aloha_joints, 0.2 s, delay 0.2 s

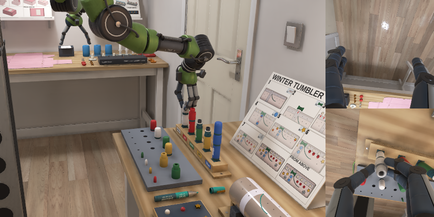R joints -9 19 61 40 -86 79, 548 -72 106, 0 -1 -100, 27 -96 0, 15, tips 0 -16 144, 12 17 146, -12 16 146. L joints 65 31 64 -38 -110 -74, 253 741 238, 0 0 -100, -100 0 0, 126, tips 0 75 145, 12 -74 147, -12 -74 147. Torso joints 841. Base. Camera 22 -1178 519, 34 88 -33, 93 -36 2
[1.135, 0.549, 1.119, -0.669, -1.923, -1.291, 1.00, 0.000, 0.075, 0.145, 0.012, -0.074, 0.147, -0.012, -0.074, 0.147, -0.164, 0.340, 1.057, 0.692, -1.505, 1.380, 0.12, 0.000, -0.016, 0.144, 0.012, 0.017, 0.146, -0.012, 0.016, 0.146, 0.841, 0.000, 0.000, 0.000]

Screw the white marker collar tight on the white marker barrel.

[1.135, 0.549, 1.119, -0.669, -1.923, -1.291, 1.00, 0.000, 0.075, 0.145, 0.012, -0.074, 0.147, -0.012, -0.074, 0.147, -0.169, 0.261, 1.169, 0.698, -1.303, 1.672, 0.00, 0.000, -0.003, 0.139, 0.012, 0.003, 0.141, -0.012, 0.005, 0.142, 0.841, 0.000, 0.000, 0.000]
